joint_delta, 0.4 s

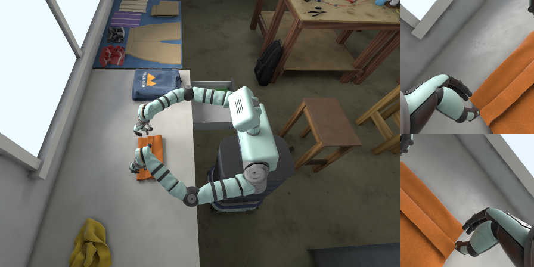R joints 97 42 -59 66 100 -101 72, 683 -128 888, -27 -2 -96, 96 5 -27, 26, tips 13 20 104, 17 59 105, 4 59 105. L joints 92 33 -44 66 91 -115 83, 679 100 888, -26 -1 -97, -96 -5 26, 26, tips 13 -20 104, 17 -59 105, 4 -59 105. Torso joints 132. Base. Camera 454 526 1932, -9 -53 -85, -100 7 6

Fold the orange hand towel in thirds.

R504511503526473516514501t500500501i500500500m500500500 L506506503514481512495499t500500500i500500500m500500500 B500500500
